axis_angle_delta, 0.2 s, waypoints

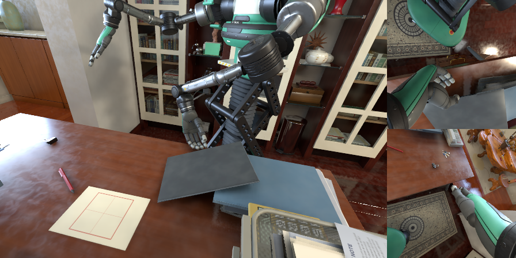R 513 -306 280, -34 5 -94, 92 -17 -34, 30, tips 55 104 75, 27 144 96, 5 153 102, -18 145 97, -39 121 88. L 311 167 52, 10 93 -34, 26 31 92, 33, tips 15 -23 124, 21 -71 126, 4 -71 126, -12 -72 122, -27 -73 109. Camera 658 632 446, -46 -73 -51, -86 51 5

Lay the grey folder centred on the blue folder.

right position: 0.0 0.0 0.0; rotation: -0.42 0.48 0.77 0.3; gripper: 2.9; thumb: 0.0 0.0 0.0; index: 0.0 0.0 0.0; middle: 0.0 0.0 0.1; ring: 0.0 0.0 0.1; little: 0.0 0.2 -0.3
left position: 0.5 1.9 -0.3; rotation: -0.96 -0.26 0.06 0.6; gripper: 3.3; thumb: 0.0 0.0 0.0; index: 0.1 0.0 0.0; middle: 0.0 0.1 -0.1; ring: 0.0 0.0 0.0; little: 0.0 0.0 0.0
